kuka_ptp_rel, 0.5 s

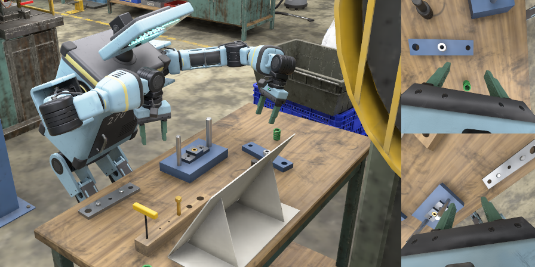R joints 142 43 -91 125 -68 92 -65, 382 -157 180, 1 0 -100, -54 -84 -1, 59. L joints 124 47 -86 78 109 -100 -85, 557 295 132, -17 -24 -96, -88 48 4, 79. Torso joints 380. Base. Camera 1330 -1248 940, -51 73 -46, 82 57 -1

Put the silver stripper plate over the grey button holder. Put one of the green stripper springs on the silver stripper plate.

R: PTP_REL {A1 0.50, A2 12.21, A3 -3.77, A4 7.50, A5 -2.58, A6 -0.65, A7 14.43}
R: GRIP(61.7)
L: PTP_REL {A1 0.65, A2 2.67, A3 -2.95, A4 2.28, A5 -5.18, A6 2.93, A7 4.88}
L: GRIP(70.0)
SET_torso({t1 2.0})
